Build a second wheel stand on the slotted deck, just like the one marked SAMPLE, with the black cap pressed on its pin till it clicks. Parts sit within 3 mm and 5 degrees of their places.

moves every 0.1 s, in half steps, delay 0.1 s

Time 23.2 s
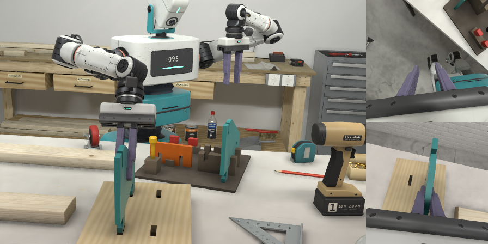C516 R469603484500583444400500501012e418544577 L549583679500600500424500435046e594537735

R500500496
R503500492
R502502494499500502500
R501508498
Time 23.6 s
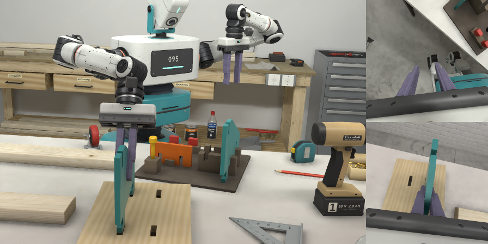C516 R469603483500583444400500501012e419544576 L549583679500600500424500435046e594537735

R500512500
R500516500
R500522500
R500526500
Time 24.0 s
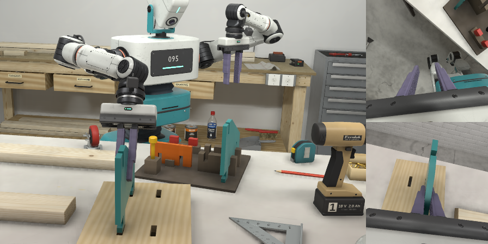C516 R469603483499582443400500501012e419545576 L549583679500600500424500435046e594537735

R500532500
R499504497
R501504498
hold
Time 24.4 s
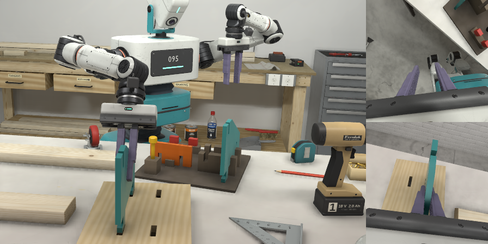C516 R469603483499582443400499501012e419545576 L549584679500600500424500435046e594537735

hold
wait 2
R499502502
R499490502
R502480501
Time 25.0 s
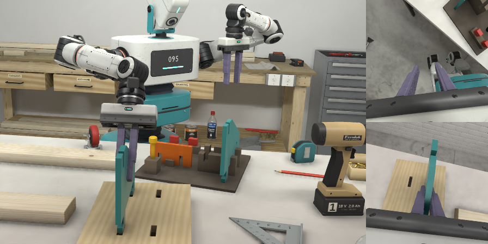C516 R469603483499582443400499501012e419545576 L549583679500600500424500435046e594537735

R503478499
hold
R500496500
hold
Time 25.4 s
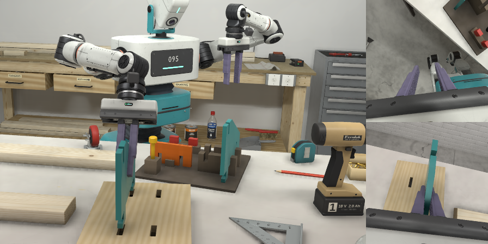C516 R470600483499583444400499501012e420544577 L549583679500600500424500435046e594537735

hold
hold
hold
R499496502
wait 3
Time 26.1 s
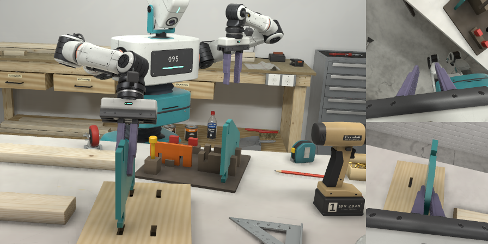C516 R469599483499583444400500501012e419543577 L549583679500600500424500435046e594537735

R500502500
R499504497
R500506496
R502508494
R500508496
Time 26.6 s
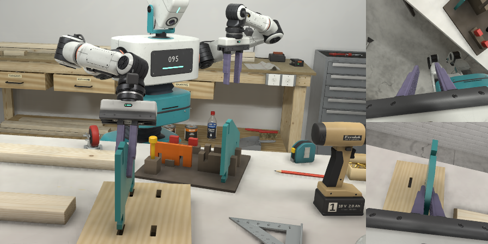C516 R469601482499583444400499501012e420544576 L549583679500600500424500435046e594537735

R499508497
R500508500
R499510502
R499510502
